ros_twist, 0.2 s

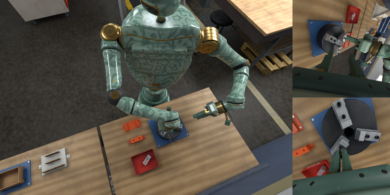R 413 76 130, 0 -1 -100, -23 97 0, 6. L 352 241 224, 20 -74 -64, 17 -62 77, 42. Base. Camera 649 -25 1029, -45 -4 -89, -6 100 -1

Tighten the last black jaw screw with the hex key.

right_twist: {linear: {x: 0.000, y: 0.000, z: 0.000}, angular: {x: 0.01, y: -0.02, z: -0.11}}
right_gripper: {position: 0.000}
left_twist: {linear: {x: 0.000, y: 0.000, z: 0.000}, angular: {x: 0.00, y: 0.00, z: 0.00}}
left_gripper: {position: 0.042}
cmd_vel: {linear: {x: 0.000, y: 0.000}, angular: {z: 0.00}}
